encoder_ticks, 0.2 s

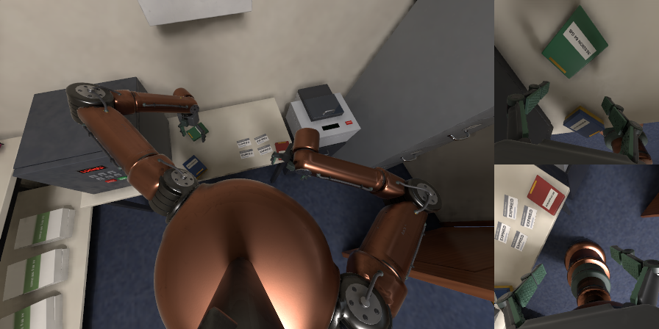R joints 75 36 -66 132 82 -99 109, 401 0 223, 0 0 -100, 0 -100 0, 138. L joints 45 97 -75 108 98 -65 31, 360 576 75, -24 -6 -97, 21 -98 0, 118. Torso joints 378. Camera 85 30 952, 31 19 -93, 52 -86 0
2904,2454,1299,3551,2983,923,3286,138,2563,3153,1192,3282,3158,1309,2404,118,378

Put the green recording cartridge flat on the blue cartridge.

2904,2454,1299,3550,2983,923,3286,138,2577,3118,1199,3230,3130,1275,2282,118,378
